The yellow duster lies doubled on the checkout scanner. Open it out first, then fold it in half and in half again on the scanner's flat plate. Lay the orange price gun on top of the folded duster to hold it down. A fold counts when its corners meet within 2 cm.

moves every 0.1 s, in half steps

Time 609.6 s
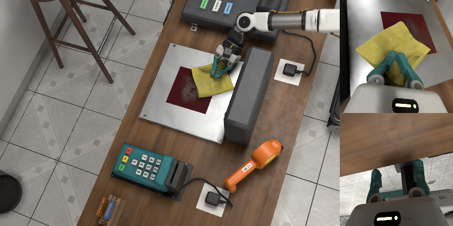C568 R596802473500600500538500593072e664713488 L489808399443559442428498569000e594764413

L504500500500506498500
L504500500500506498500
L504500500500506498500
L504500500502506498500
L504500500502506498500
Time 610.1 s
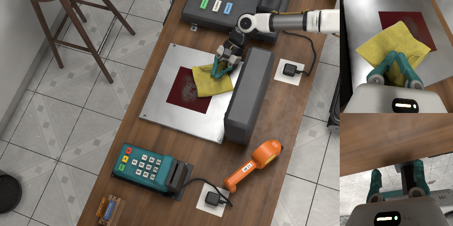C568 R596802473500600500538500593072e664713488 L489808399441560445431499573000e595761411

L504500500500506498500
L504500500500506496500
L504500500500506496500
L504500500502506498500
L504500500502506498500
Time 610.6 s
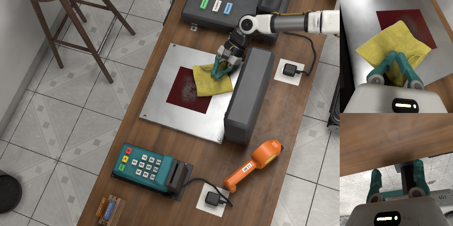C568 R596802473500600500538500593072e664713488 L489808399440561449435500576000e595759409

L504500500500506498500
L504500500500506498500
L504500500500506496500
L504500500500506496500
L504500500498506496500
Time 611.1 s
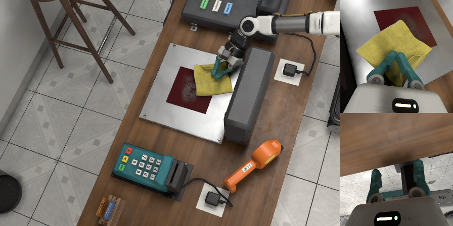C568 R596802473500600500538500593072e664713488 L489808399439562451439502580000e596757407

L504500500496508494500
L502498500494508495500
L502496500494506495500
L504494500496504496500
L504484500500500498500
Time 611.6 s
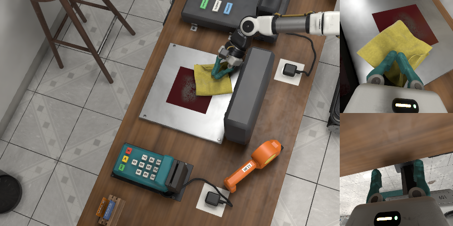C568 R596802473500600500538500593072e664713488 L489808398439563452444508582000e596757406

L502474500502496502500
L498460502503492506500
L496450502505490510500
L494444501503492512500
L494448499501494512500
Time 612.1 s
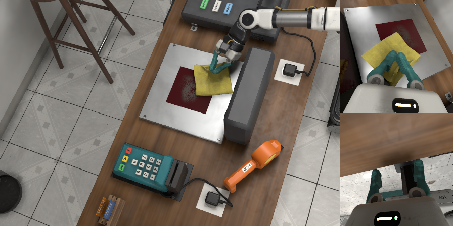C568 R596802473500600500538500593072e664713488 L488797398438560450438502579000e596755408

L496466500499496508500
hold
hold
L504496500500500502500
L504496500
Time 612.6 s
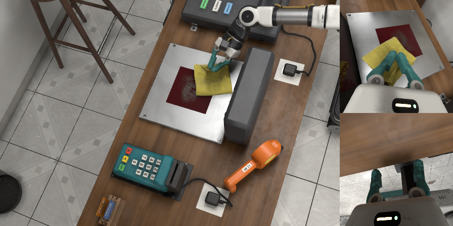C568 R596802473500600500538500593072e664713488 L487794398437558449437500578000e596755409

hold
hold
hold
L504488502500500500540
L504472504498500502540
L504448506496500504540
